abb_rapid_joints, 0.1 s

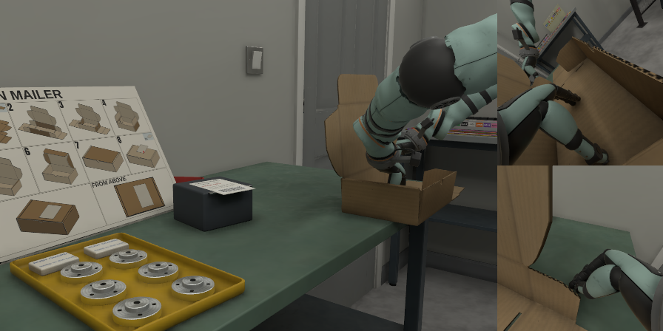R joints 75 45 -108 61 15 15 125, 614 -165 36, -3 63 -78, 100 7 2, 0, tips 10 41 102, 17 37 103, 2 40 104. L joints 64 37 -78 77 112 -45 -32, 486 41 12, 1 -3 -100, -14 99 -3, 81, tips 13 11 102, 18 -88 105, 3 -90 105. Torso joints 318. Base. Camera 68 985 276, 65 -74 -18, -75 -66 0
T_ROB_R: MoveAbsJ [74.7,44.7,-107.5,60.8,15.3,14.8,124.7], vmax, fine, tool0;
T_ROB_R: g_MoveTo 0.0;
T_ROB_R: Set_thumb [10.1,41.3,101.8];
T_ROB_R: Set_index [17.0,36.8,103.5];
T_ROB_R: Set_middle [1.8,40.1,104.4];
T_ROB_L: MoveAbsJ [63.9,36.9,-78.1,77.0,111.9,-44.7,-32.4], vmax, fine, tool0;
T_ROB_L: g_MoveTo 80.6;
T_ROB_L: Set_thumb [13.1,11.5,101.9];
T_ROB_L: Set_index [18.1,-87.9,104.7];
T_ROB_L: Set_middle [3.3,-90.3,105.0];
Set_torso [318.3];
Set_base [0.0,0.0,0.0];

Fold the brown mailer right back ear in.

T_ROB_R: MoveAbsJ [73.3,49.2,-104.7,69.4,16.2,9.6,123.3], vmax, fine, tool0;
T_ROB_R: Set_thumb [16.7,64.8,87.8];
T_ROB_R: Set_index [14.9,21.2,94.1];
T_ROB_R: Set_middle [4.7,31.2,99.4];
T_ROB_L: MoveAbsJ [63.4,35.7,-78.5,75.0,112.0,-44.9,-33.1], vmax, fine, tool0;
T_ROB_L: g_MoveTo 72.5;
T_ROB_L: Set_thumb [12.3,5.1,103.0];
T_ROB_L: Set_index [18.1,-88.8,104.4];
T_ROB_L: Set_middle [1.4,-84.1,107.1];
Set_base [0.1,-0.1,0.0];
